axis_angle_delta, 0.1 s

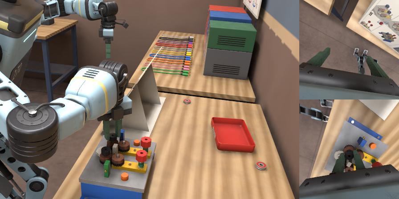R 429 -235 133, 0 0 -100, 91 41 0, 27. L 412 381 209, 0 0 -100, 0 -100 0, 110. Base. Camera 426 -1023 654, 13 89 -45, 99 -12 6

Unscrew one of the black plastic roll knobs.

right position: 0.0 -0.1 0.1; rotation: 0.00 0.00 1.00 26.1; gripper: 0.0
left position: 0.0 0.0 -0.1; rotation: 0.31 0.92 -0.24 0.1
base: 0.0 0.0 0.0
